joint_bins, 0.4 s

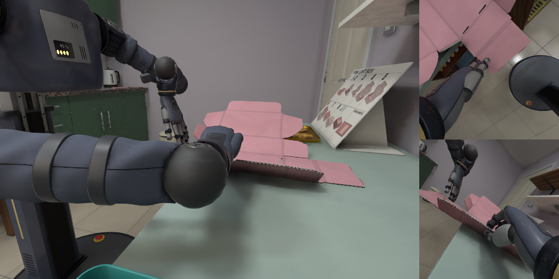R joints 42 32 -45 65 -49 71 88, 550 -88 841, -1 70 -72, -1 72 70, 4, tips 16 45 121, 20 57 125, 5 70 127, -12 71 121, -27 88 110. L joints 45 46 -66 134 60 -102 68, 295 145 828, -58 10 -81, -80 14 59, 30, tips 56 -104 75, 27 -143 97, 4 -154 102, -17 -145 97, -40 -123 85. Torso joints 656. Base. Camera 633 -507 1011, -22 94 -27, 97 23 1

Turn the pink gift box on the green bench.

128 128 128 128 128 128 128 0 128 128 128 128 128 128 128 128 128 128 128 128 128 128 128 128 127 127 129 127 127 130 80 128 128 128 128 127 127 128 128 128 128 128 128 128 128 128 128 128 128 128
